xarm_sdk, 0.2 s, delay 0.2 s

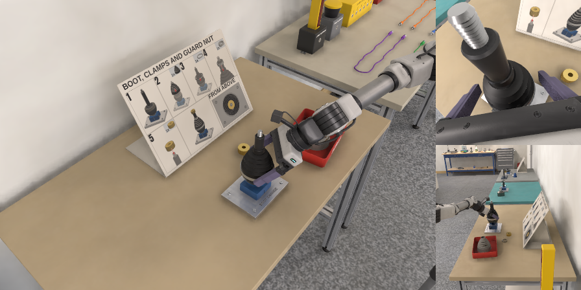R 773 -76 950, 71 16 -68, 22 -97 0, 110. Base. Camera 722 601 1674, 16 -70 -69, -98 -21 -2
arm.set_servo_cartesian([773.3, -76.4, 950.4, 179.7, -46.8, 13.2])
arm.set_gripper_position(850)
base.move(0.0, 0.0, 0.0)

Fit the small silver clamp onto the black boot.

arm.set_servo_cartesian([759.7, -80.2, 962.8, 179.8, -46.6, 12.9])
base.move(-0.1, -0.1, 0.0)
